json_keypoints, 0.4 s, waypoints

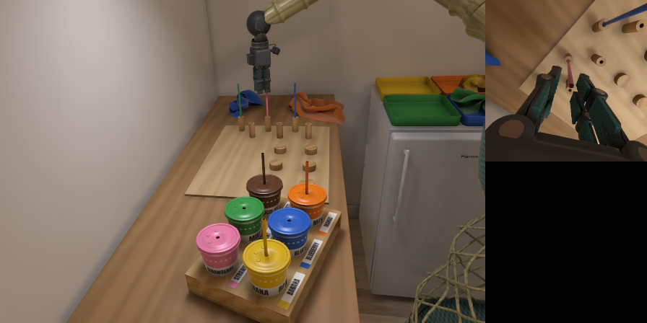R 814 -466 996, 0 0 -100, -47 88 0, 26. Camera 555 854 1438, 23 -84 -49, -97 -22 -8
{"arm": {"points": [813.5, -466.4, 1116.4, 824.3, -486.7, 996.4, 802.8, -446.1, 996.4]}}

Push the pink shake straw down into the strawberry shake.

{"arm": {"points": [814.2, -466.3, 1110.9, 824.5, -485.8, 990.9, 803.7, -446.6, 990.9]}}
